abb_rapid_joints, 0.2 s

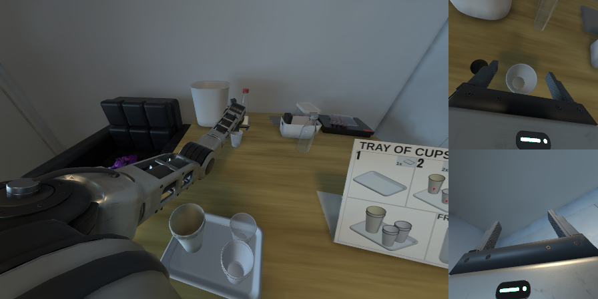R joints 81 114 -6 113 -3 -22 -93, 83 -425 835, 23 -2 97, -50 -86 10, 97. L joints 62 17 -2 39 -7 -58 -157, 717 448 110, 61 38 -69, 53 -85 0, 99. Torso joints 332. Base. Head 38 35. Camera 109 54 472, 65 50 -57, 62 -79 0
T_ROB_R: MoveAbsJ [81.4,114.3,-5.7,112.6,-3.0,-21.7,-93.4], vmax, fine, tool0;
T_ROB_R: g_MoveTo 97.2;
T_ROB_L: MoveAbsJ [61.6,16.6,-2.2,39.0,-7.2,-58.3,-156.7], vmax, fine, tool0;
T_ROB_L: g_MoveTo 99.2;
Set_torso [331.6];
Set_base [0.0,0.0,0.0];
Set_head [38.0,35.0];

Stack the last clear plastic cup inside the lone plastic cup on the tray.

T_ROB_L: MoveAbsJ [61.5,16.6,-2.1,39.2,-7.2,-58.3,-156.6], vmax, fine, tool0;
Set_base [-0.2,0.0,0.0];
